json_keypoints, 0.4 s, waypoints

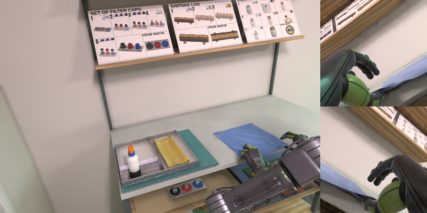R 416 -132 28, 88 5 -47, 47 3 88, 31, tips 15 24 124, 24 70 125, 6 70 125, -10 40 66, -21 39 59. L 418 107 28, 87 -16 -47, -47 9 -88, 31, tips 15 -24 124, 23 -70 125, 6 -70 125, -10 -40 66, -21 -39 59. Base. Camera -248 731 699, 88 -26 -41, -32 -94 -9
{"right": {"points": [310.3, -137.2, 84.7, 403.7, -132.4, 5.3, 427.9, -130.9, 50.5], "thumb": [15.1, 23.6, 124.1], "index": [23.6, 69.7, 125.5], "middle": [6.4, 70.1, 125.4], "ring": [-10.0, 39.9, 66.3], "little": [-21.4, 39.0, 59.4]}, "left": {"points": [314.3, 126.5, 84.9, 406.3, 109.5, 5.5, 430.1, 104.9, 50.4], "thumb": [15.1, -23.9, 124.2], "index": [23.4, -69.6, 125.1], "middle": [6.4, -70.1, 125.3], "ring": [-9.8, -40.2, 66.4], "little": [-20.8, -38.8, 59.3]}, "base": [0.0, 0.0, 0.000]}

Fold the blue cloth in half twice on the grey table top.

{"right": {"points": [314.7, -137.4, 93.0, 407.8, -132.4, 13.3, 432.2, -130.8, 58.2], "thumb": [14.9, 23.5, 124.2], "index": [23.6, 69.2, 125.5], "ring": [-10.0, 40.0, 66.4], "little": [-21.1, 39.1, 59.4]}, "left": {"points": [318.1, 127.0, 92.6, 409.9, 110.0, 12.9, 433.8, 105.5, 57.8], "thumb": [14.9, -23.9, 124.2], "middle": [6.4, -69.6, 125.1], "ring": [-10.0, -40.8, 65.5], "little": [-21.4, -38.8, 59.1]}, "base": [-0.1, -0.2, 0.001]}
